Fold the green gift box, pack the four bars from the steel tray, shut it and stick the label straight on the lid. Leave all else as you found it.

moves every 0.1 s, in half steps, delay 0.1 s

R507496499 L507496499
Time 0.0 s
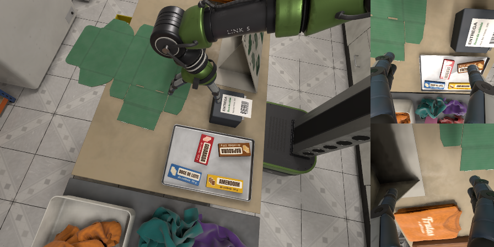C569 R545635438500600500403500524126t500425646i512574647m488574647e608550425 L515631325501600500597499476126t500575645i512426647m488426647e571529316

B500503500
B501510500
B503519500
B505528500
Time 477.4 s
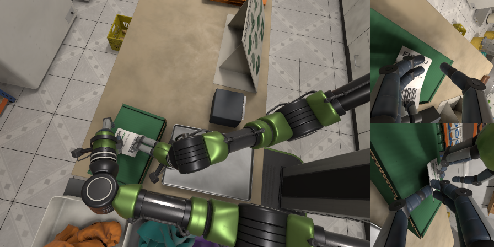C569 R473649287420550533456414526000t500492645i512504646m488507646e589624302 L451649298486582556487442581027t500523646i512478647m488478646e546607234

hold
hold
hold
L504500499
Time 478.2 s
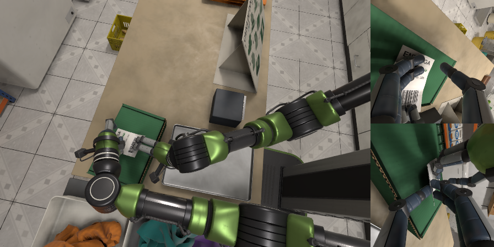C569 R473649287420550533456414525000t500492645i512504646m488507646e589625302 L452651298486582556487442581027t500523646i512478647m488478646e547608234

L506506500
L504504499
L504504499
Li500499500
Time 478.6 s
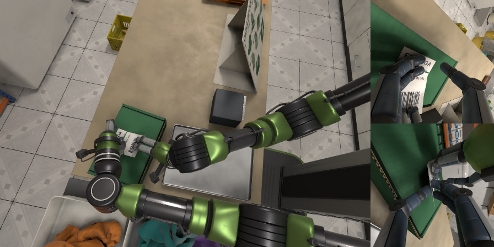C569 R473649287420550533456414525000t500492645i512504646m488507646e589625302 L452652298486582556487442581026t500523646i512480647m488479646e547608234

Li500498500
Li500497500m500498501
hold
Lm500497502
Rt500505498i500496499m500496499 Li500496501
R503496500t500502499i500499499m500499499 Lm500496502
R503494500t500499500i500501500m500501500
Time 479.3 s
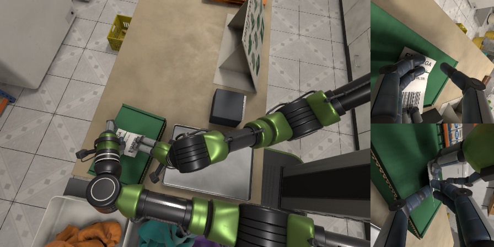C569 R473649287420550533456414525000t500492645i512504646m488507646e589625302 L452653298487582556487442581026t500523646i512479646m488480646e547608234

R503492500t500498500i500502500m500502500
R504492499t500496500i500503500m500503500 Li500496501m500495501
R513492497t500496500i500505500m500505500
R522490494t500493499i500509500m500506500
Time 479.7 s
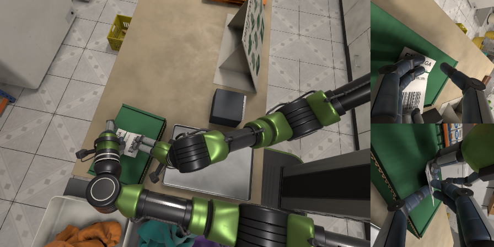C569 R473649287420550533456414525001t500489646i512506646m488508646e589624302 L452652298487582556487442581026t500523646i512479646m488480647e547608234

R535486491t500494499i500508500m500505501 Lm500495501
R543484489m500504501
R557480490
R567478495 Li500497501m500494502
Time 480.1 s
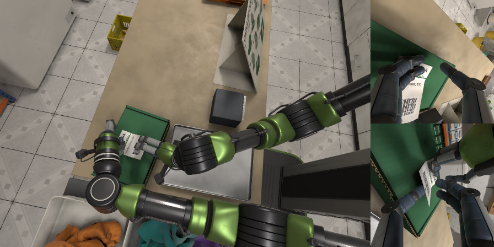C569 R477647286420550533456414525018t500479646i512514646m488514646e592627302 L452652298487582556486442581027t500523646i512478646m488480646e547608234

R574480503t500501499
R572482509t500501500
R549488511t500502500
R525494507500500500500
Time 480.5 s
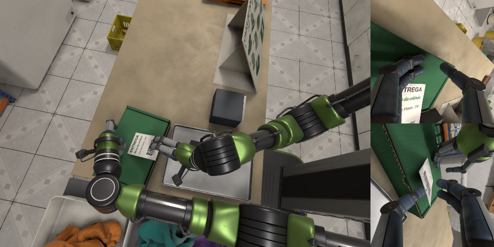C569 R489643286420550533456414525018t500481645i512515646m488515647e600633303 L452652298486582556487442581027t500523646i512478646m488479647e547608234

hold
Rt500501500
hold
Li500498501
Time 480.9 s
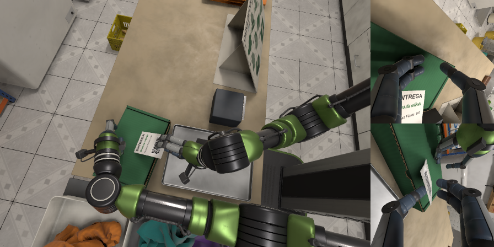C569 R492643286420550532456414525016t500483645i512515646m488515647e602634304 L452652298486582556487442581028t500523646i512478647m488478647e547608234

hold
Rt500499500i500495500m500495500 L504500502
L504494502
Ri500495500m500495500 L505484496i500498501m500495501
Ri500495500m500495500 L502474487503504500500
Ri500495500m500495500 L502466472506506500500i500501500m500499500
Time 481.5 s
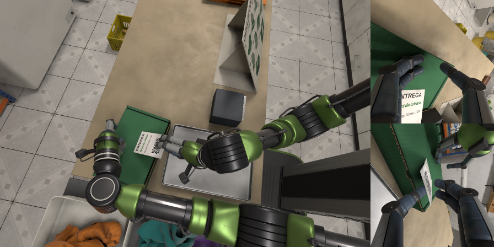C569 R492643287420550533456414525012t500482645i512511647m488511647e602634304 L452652298487582556486442581030t500523646i512476647m488476648e547608234

R503498500t500499501i500495500m500494500 L503462458507508502500i500502499m500503499
Rt500501500i500499499m500499499 L505466445507508502500m500504499
Rt500504498i500498498m500498498 L502474438504508502500
Rt500508497i500497498m500497497 L500482439503506500500
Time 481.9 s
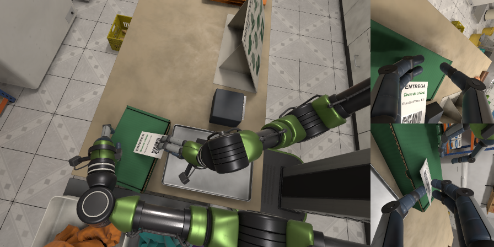C569 R492643286420550533456414525007t500481646i512506646m488506647e602634304 L452646291488580559490439579029t500523646i512478647m488476647e546609230

Rm500496498 L498490443
Ri500497499 L499496456
L500498476
Rt500502500m500498500
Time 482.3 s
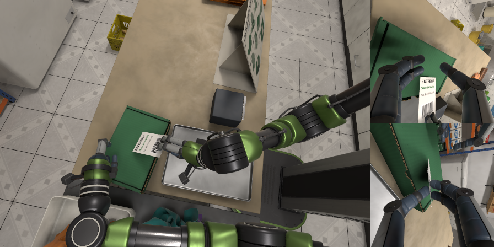C569 R492643286420550533456414525000t500488643i512504645m488503644e602634304 L451644280490579561492438578028t500523646i512478647m488478647e545608224

hold
hold
Rt500503499i500497499m500497499
R501494502
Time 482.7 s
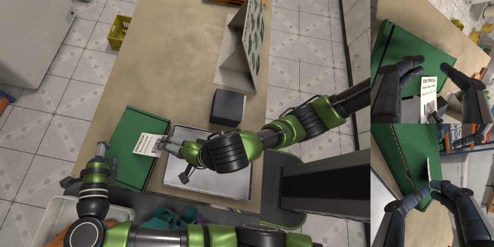C569 R492643286420550533456414525000t500488643i512504645m488503645e602634304 L451644279490579561492438578028t500523646i512478647m488478647e545608224

R501486502
R498478504m500497499
R494474505503500500500
R481476503506500498500
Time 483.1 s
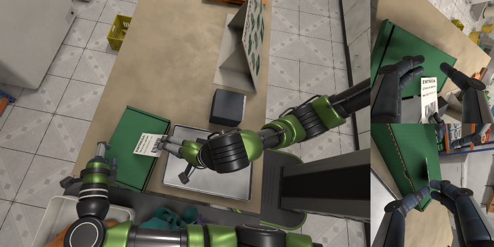C569 R492641287420550533456414525000t500488643i512503645m488503645e601634304 L451644279490579561492438578028t500523646i512478647m488478647e545608224

R466480500507500496500i500497500
R450486501507500496500
R439494503509500498500t500504499i500497499m500496499
R437498504507500499500
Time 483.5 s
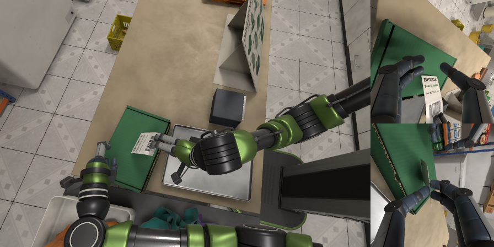C569 R486638287421550535455414522000t500488643i512503645m488502645e595629302 L451644279490579561492438578028t500523646i512478647m488478647e545608224

R443500504507500499500
R457500505t500505498i500497499m500496498
R473502505
R487502503
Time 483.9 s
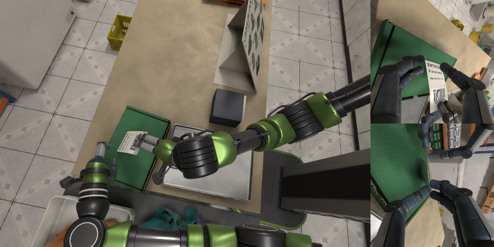C569 R475638287421549537454413518000t500488644i512503645m488502645e588622300 L451644279490579561492438578028t500523646i512478647m488478647e545608224

R496500501
Ri500496498
R501498502
hold
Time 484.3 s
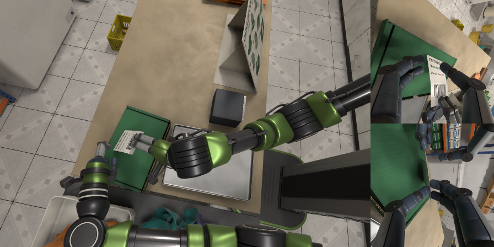C569 R473638287421549537454413518000t500488644i512503646m488502645e586621300 L451644279490579561492438578028t500523646i512478647m488478647e545608224

hold
hold
R504502502500498497500 L504498505
R506508500499498496500 L505498509
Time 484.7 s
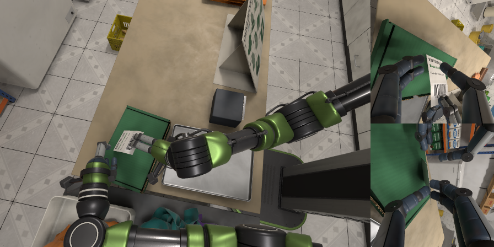C569 R473638287421549537454413518000t500488644i512503645m488502645e586621300 L451644279490579561492438578028t500523646i512478647m488478647e545608224

R510512499498498494500 L504498517
R517516498498498491500 L508498525
R521520497495498488500 L512498532
R520524496495498485500 L516502539
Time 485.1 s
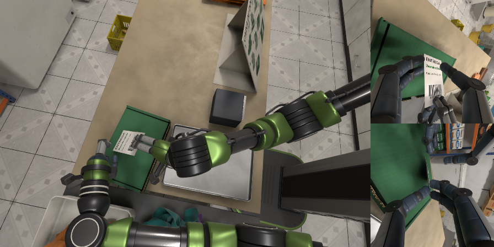C569 R474641287423552535450415518000t500488644i512503645m488502645e586621300 L452644282490579561492438578028t500523646i512478647m488478647e545608225

R516528497494500484500 L517506544
R510530496494500484500 L515510545
R507528499494500484500 L515514545
R503522500494500484500 L517516544
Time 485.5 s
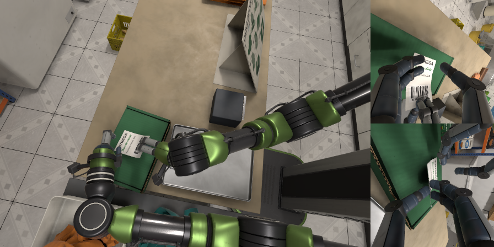C569 R477646286428561533443421520000t500488644i512503645m488502645e586621301 L454645289490579561492439579028t500523646i512478647m488478647e547610228

R501518502495500485500 L517518535
R498514501495500488500 L516518528
R498508501 L512512516
L507506508
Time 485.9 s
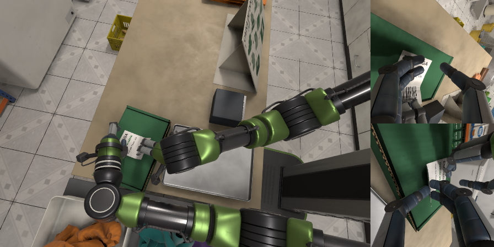C569 R477650286434568531436427522000t500488644i512503645m488502645e583618301 L456649295490579561492439579028t500523646i512478647m488478647e549611231

hold
hold
hold
R503498503500498500500 L508498501
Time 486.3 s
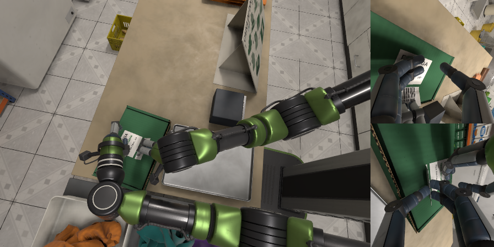C569 R477651286434569531435428523000t500489644i512503645m488502645e582617301 L456650296490579561492438578028t500523646i512478647m488478647e549611232

R503498503500496500500 L513498497
R503498503500494500500 L514500498
R504496502 L513502500
L508500501
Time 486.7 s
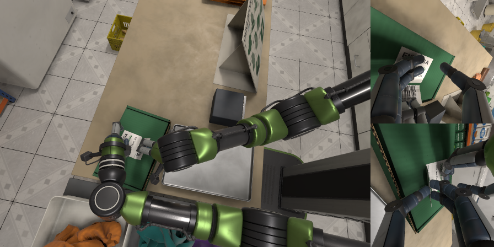C569 R476651286434569530434428521000t500489644i512503645m488502645e582617301 L458650296490579561492438578028t500523646i512478647m488478647e550613231

hold
hold
R503496503
hold
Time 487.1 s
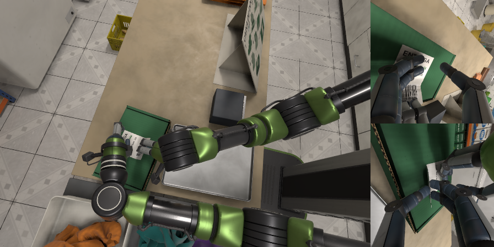C569 R477650286434569529434428521000t500489644i512503645m488502645e582617301 L458650296490579561492438578028t500523646i512478647m488478647e551614231

R501492504
hold
R503494503
hold
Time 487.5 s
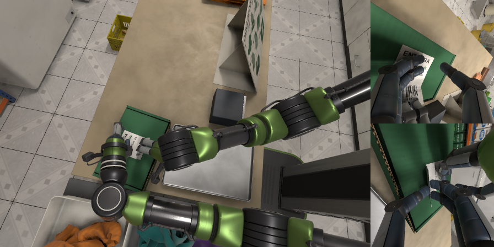C569 R476650286434569529434428521000t500489644i512503645m488502645e582617301 L458650296490579561492438578028t500523646i512478647m488478647e551614231

hold
hold
R503498503500498500500
R503498503500496500500
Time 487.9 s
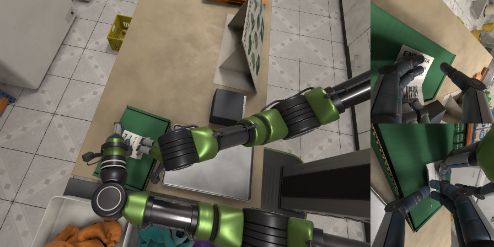C569 R476649286434569529434428521000t500489644i512503645m488502645e582617301 L458650296490579561492438578028t500523646i512478647m488478647e551614231

R503498503500494500500
hold
R504498502500496500500
hold
